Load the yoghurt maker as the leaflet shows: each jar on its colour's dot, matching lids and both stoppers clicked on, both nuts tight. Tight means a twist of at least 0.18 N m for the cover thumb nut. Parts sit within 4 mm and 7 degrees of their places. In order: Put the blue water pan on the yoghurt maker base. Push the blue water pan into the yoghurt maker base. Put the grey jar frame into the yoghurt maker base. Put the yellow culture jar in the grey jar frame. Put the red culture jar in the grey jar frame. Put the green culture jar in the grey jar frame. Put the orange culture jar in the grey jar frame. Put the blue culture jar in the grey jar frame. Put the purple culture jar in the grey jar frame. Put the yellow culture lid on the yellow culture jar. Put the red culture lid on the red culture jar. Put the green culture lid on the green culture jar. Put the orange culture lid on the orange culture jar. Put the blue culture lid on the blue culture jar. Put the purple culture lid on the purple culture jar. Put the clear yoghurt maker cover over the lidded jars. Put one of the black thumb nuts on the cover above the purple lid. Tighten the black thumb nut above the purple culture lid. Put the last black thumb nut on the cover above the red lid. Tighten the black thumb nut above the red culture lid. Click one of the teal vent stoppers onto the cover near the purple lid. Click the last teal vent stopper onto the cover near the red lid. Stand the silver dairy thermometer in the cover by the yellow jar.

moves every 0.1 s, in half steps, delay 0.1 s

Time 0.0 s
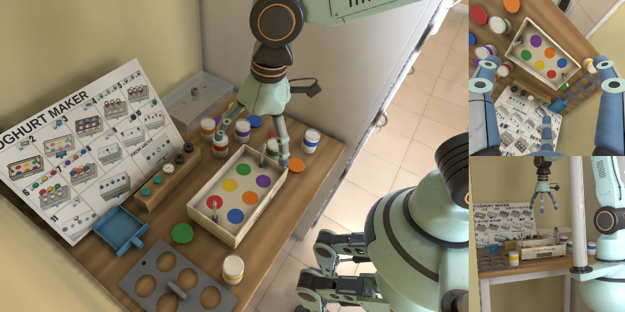C550 R517609354500600500455500411142t500418647i571541647m429541647e599518342

hold
B499502497
B496509490
B493517481
B491525473
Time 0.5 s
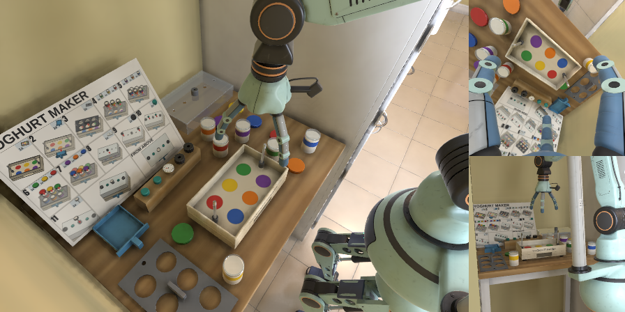C550 R518609354500600499453500412142t500418647i571541647m429541647e599518341

B489529467
B489530465
B490528468
B491524473
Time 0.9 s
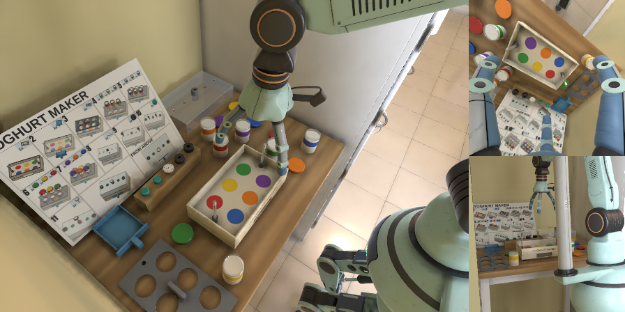C550 R518609350500600500445500417142t500418647i571541647m429541647e598518330

B493517481
B497509490
hold
hold
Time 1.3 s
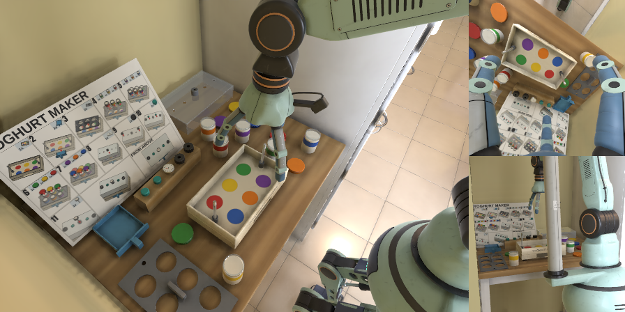C550 R518609347500600500441500419142t500418647i571541647m429541647e596518323

hold
hold
hold
hold
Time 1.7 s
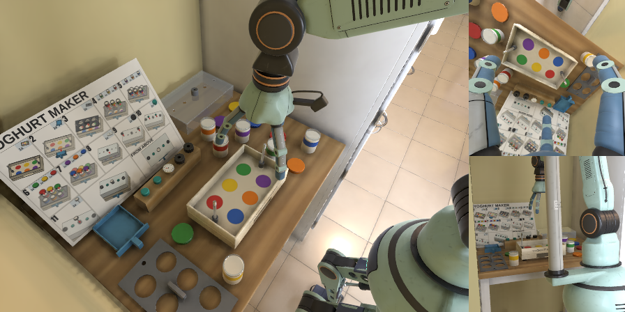C550 R518609348500600500441500419142t500418647i571541647m429541647e596518323

R497502500
R486510496500498500500
R471520490500496500500t500505500i495497500m505497500
R448538481500492500500t500512500i490494500m510494500
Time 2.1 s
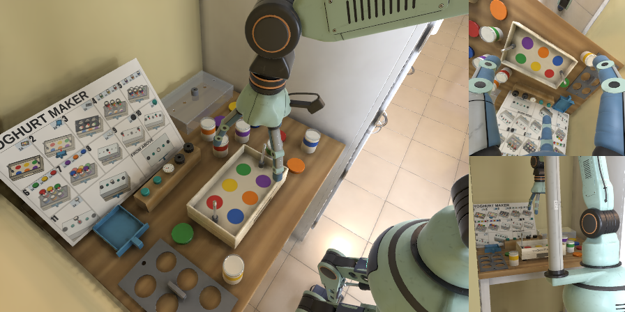C550 R516610347500600500442500419142t500418647i571541647m429541647e595519323

R427552475500488500500t500511500i490495500m510495500
R413560471500484500500t500509499i491495499m509495499
R412560470500482503500t500506500i491495500m509495500
R415562470500480503500t500505500i491494500m509494500
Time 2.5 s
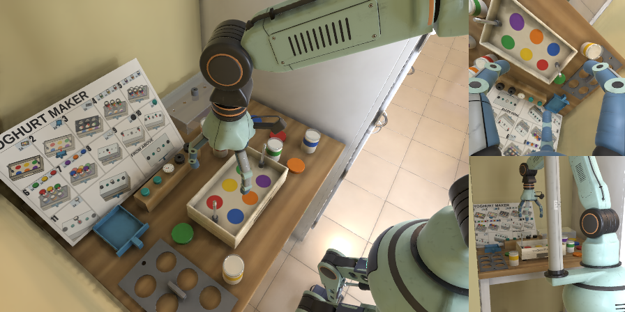C550 R500621342501600500450500413118t500432647i557533647m443533647e580524325

R412562470500478503500t500506500i490494500m510494500
R412562470500478503500t500507500i490494500m510494500
R413562471500478500500t500508500i490494500m510494500
R413560471500478500500t500508500i490494500m510494500
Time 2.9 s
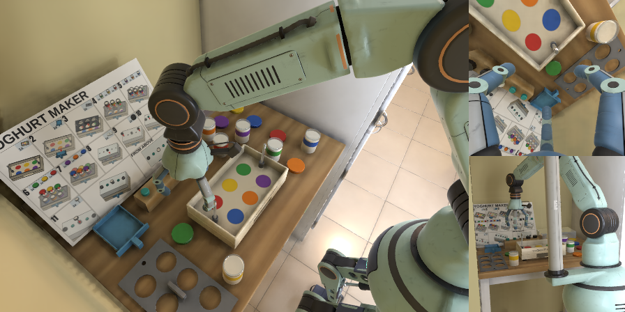C550 R483633336501600500463500407097t500439647i547527647m453527647e562536325

R413560471500480503500t500508500i490494500m510494500
R415562470500480503500t500508500i490495500m510495500
R413562471500480503500t500509500i495498500m505498500
R413560471500482503500t500511500i496498500m504498500
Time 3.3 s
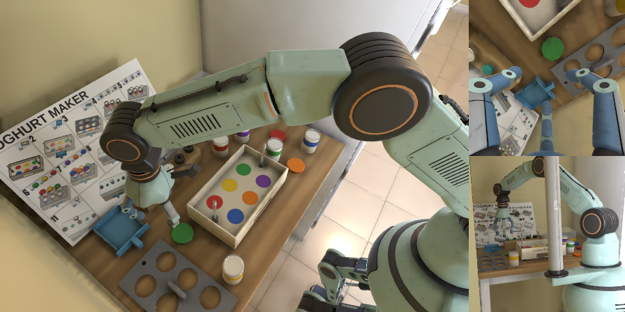C550 R462648329501600500480500402069t500451647i534520647m466520647e545553323

R417556473500486503500t500511500
R438544479500490503500t500507499i488493497m512493497
R461528485500494503500t500504500i499499500m501499500
R481514493i502501500m498501500
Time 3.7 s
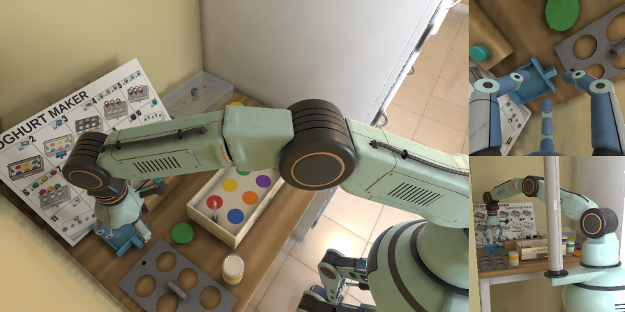C550 R447659324501600500489500401051t500462646i527516646m473516646e532576320

hold
hold
hold
hold
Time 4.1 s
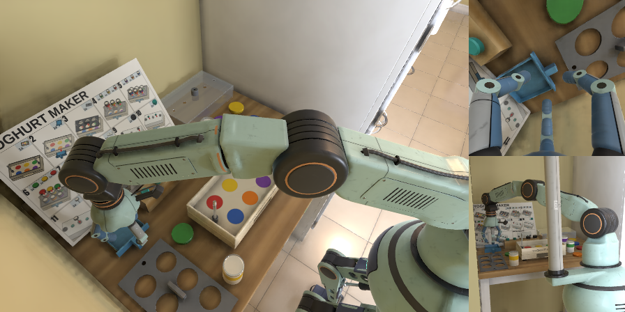C550 R445660323500600500490500401056t500463647i531518646m469518646e530581319

hold
R498514501
R500528503
R501540502
R503546500
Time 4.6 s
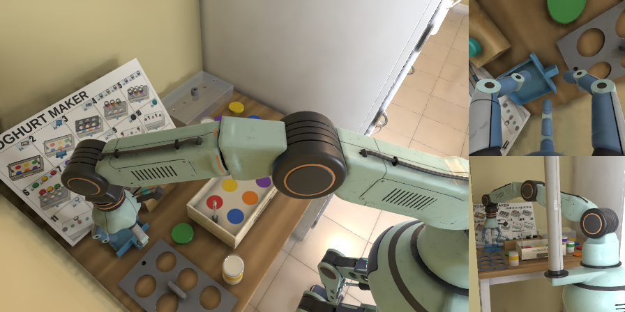C550 R445663324500600500490500401057t500463647i531518646m469518646e530582319

R500542500
R500532500t500506500i495497500m505497500
R500518500t500512500i490494500m510494500
R500508500t500512500i490494500m510494500
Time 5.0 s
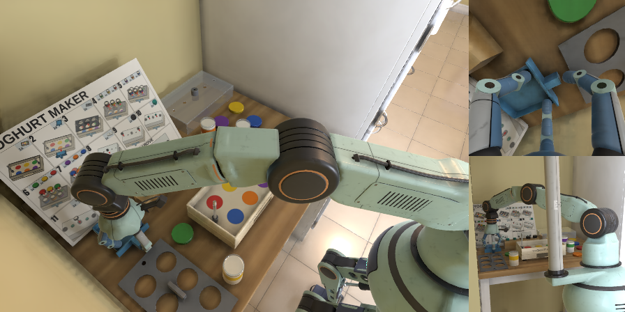C550 R445672324500600500490500401054t500465647i530518646m470518646e529586319

Rt500508500i499499500m510494500
Rt500507496i489494495m508497496
Rt500514493i478487489m517493491
Rt500516492i473484486m519492489
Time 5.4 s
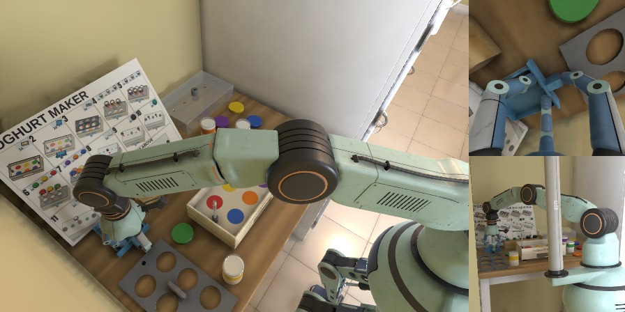C550 R445673324500600500490500401039t500474647i527516647m478511647e529586319

R500498500t500511496i478486490m514497494
R500486500t500511495i476483487m514500495
R500472500i476482487m513503496
R500452500m514503496
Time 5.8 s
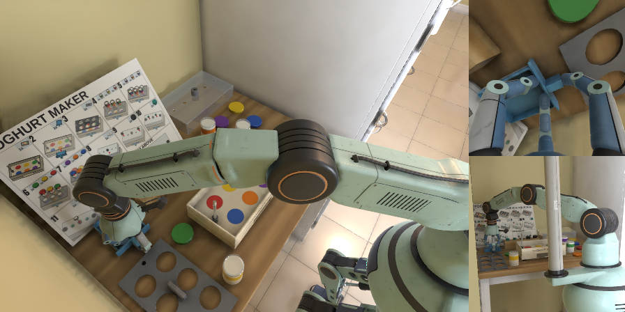C550 R445673324500600500490500401033t500477645i526517646m481506643e529586319

R500434500t500511495i476481486m516503495
R500424500t500513494i474480485m518502493
R502430499t500514493i474480485m520502492
R500446500
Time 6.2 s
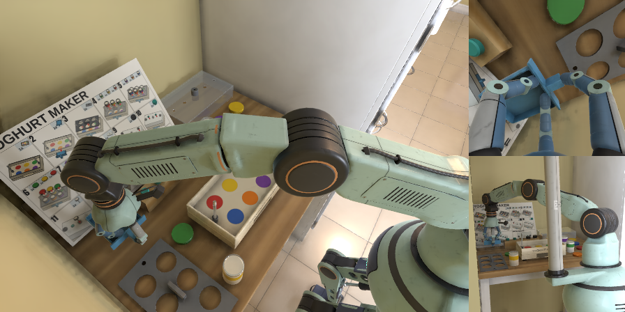C550 R445659324500600500490500401033t500478645i527516646m482507643e531579319

R500466500i473480485m519502493
R500484500i471484486m517492490
R500494500
hold
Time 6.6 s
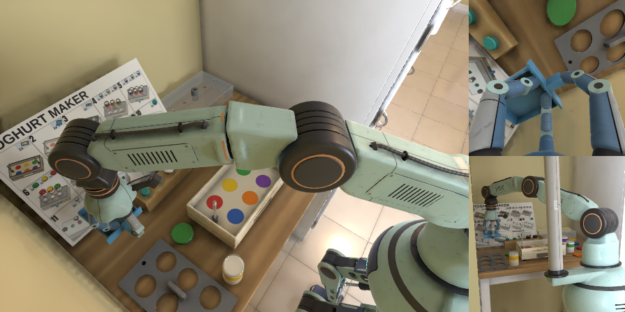C550 R445650324500600500490500401032t500479644i528516646m483508643e532577319

Rt500512494i472481485m514499493
Ri474478485m512505497 B500499500
Ri476476485m512508497 B500495500
B500488500
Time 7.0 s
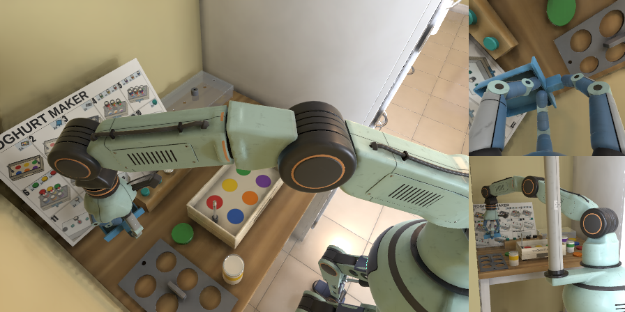C550 R445650324500600500490500401027t500481643i524519646m486499639e532577319

Rt500512494i477476485m512509497 B499480500
Ri477475485m512510497 B499474500
B499471500
Ri476475485m512511498 B499471499
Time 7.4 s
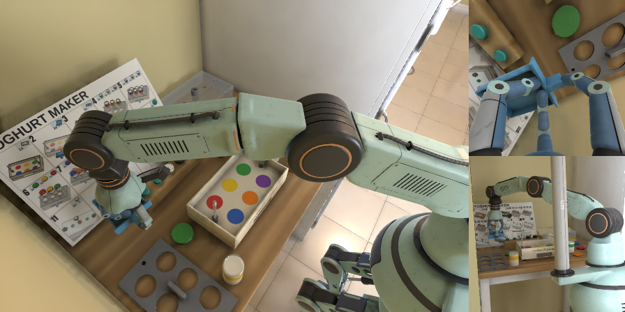C550 R450650330500600500490500401027t500481643i526518646m487499640e536577325

B499476499
B500483500
Rt500511495i469484485m510500495 B500491500
hold
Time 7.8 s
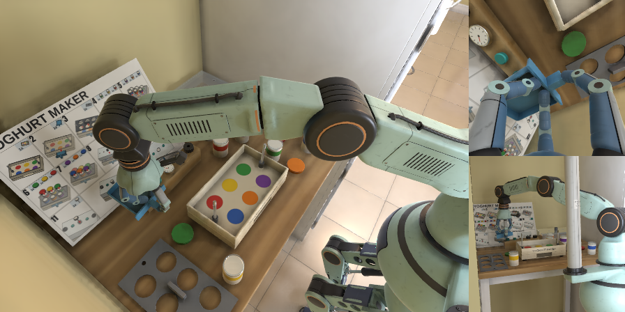C550 R457650339500600499490499401027t500481643i530515647m489502640e543577334

hold
Ri473481485m512501494
Ri476478486m513503494
Ri478477486m514504494
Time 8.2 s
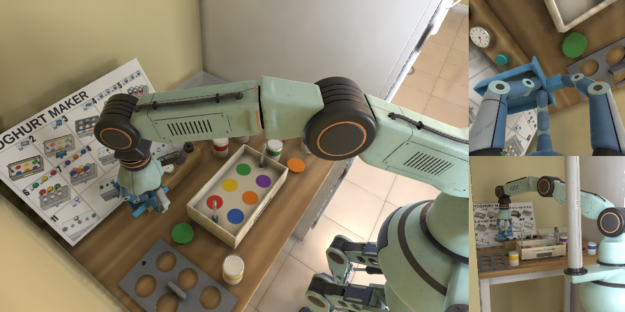C550 R457651339500600500490500401026t500482643i524520646m486499640e543577334

hold
hold
R502484499i478477487m514505495
R507464499
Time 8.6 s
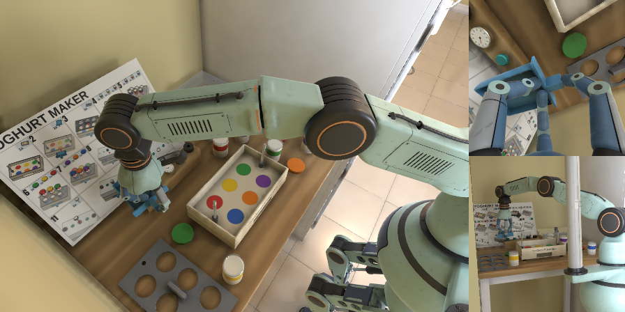C550 R457650339500600500490500401026t500481643i525519646m487499640e543577334

R521440498
R540426495t500512494i477476486m514506495
R567436493
R590454489499500498500
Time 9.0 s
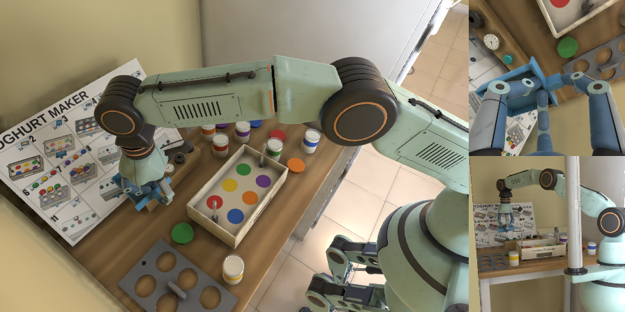C550 R462639338500600500490500401026t500481643i527517647m487499640e548565334

R599476487
R603490486
R606500486500500497500
R605502487499500496500
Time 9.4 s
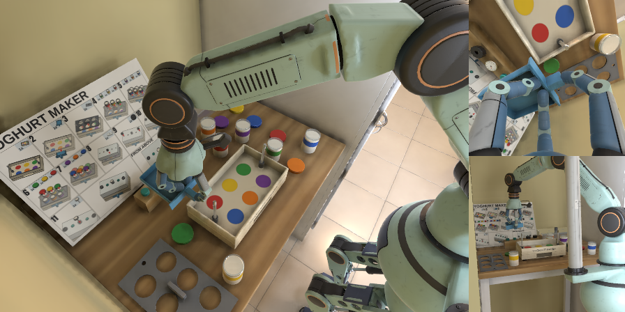C550 R483633336500600499490499401026t500481643i529516647m488500640e565542334

R606504486
R606504486
R606504486
R605504487i473478485m512506496
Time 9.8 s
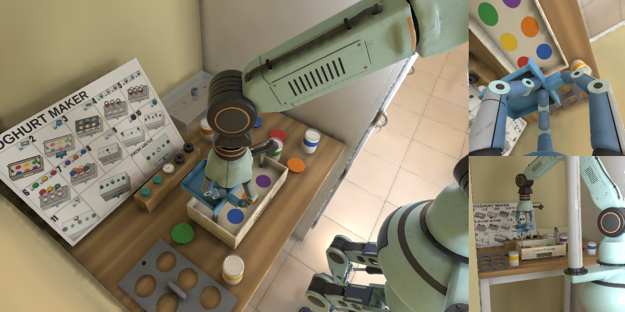C550 R506634333501600499489499401026t500481643i529515647m489500640e582529334

R602506487499502496500
R602512487
R601524486
R595534488
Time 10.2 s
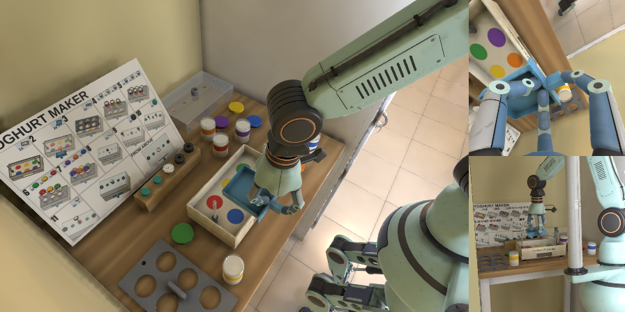C550 R529635330502600498488499401026t500482643i529515647m489500640e598521334

R585552488
R570570490499500498500
R547582494
R529588497499500498500
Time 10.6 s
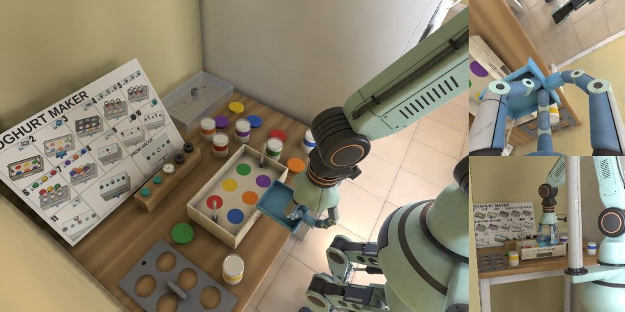C550 R548647327502600498489498401026t500482643i530515647m489500640e604519334

R513580497
R504564499
R500548500
R500534500500500500500
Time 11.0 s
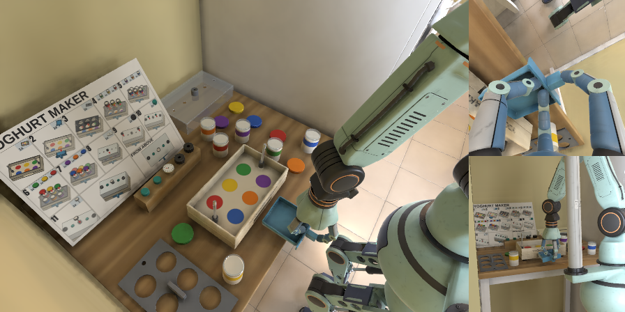C550 R552664326503600498488498401026t500482643i530515647m489500640e590524334

R500520500
hold
hold
Ri472480484m511507496
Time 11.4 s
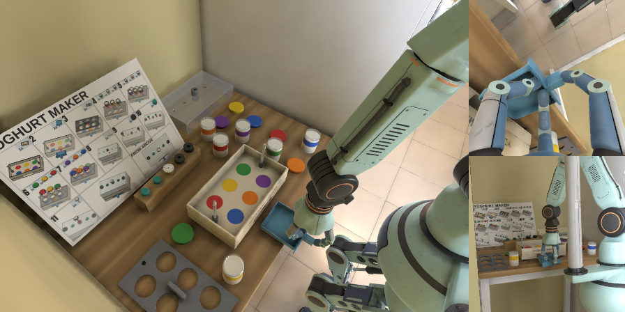C550 R552669326503600497489498401026t500482643i530515647m489500640e585527334

hold
R500498503498500501500
R498496504495500504500t500510495i469484485m509500495
R498494507491500508500
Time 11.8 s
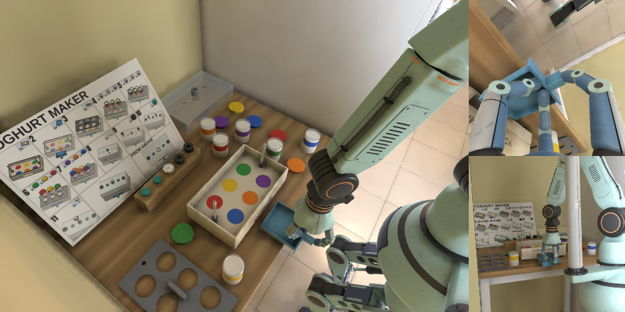C550 R552669327502600497488497401026t500482643i530516647m489501640e586527334

R496494508488498510500
R496496508489498509500i474480486m512503495
R497496505492500506500i477477487m513504495
R498498504495500504500i479476487m514505495
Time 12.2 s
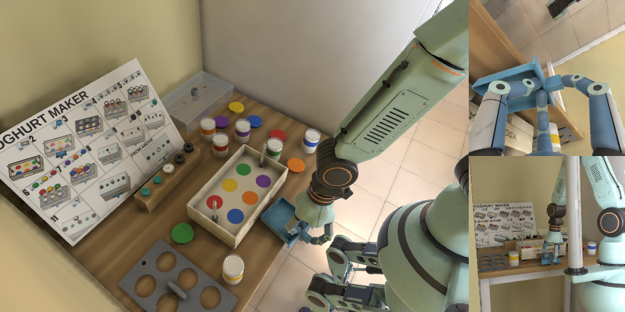C550 R551668328496599489490489401026t500482643i524520646m487498640e588526337

hold
R500500500
Ri478476486m513506495
hold
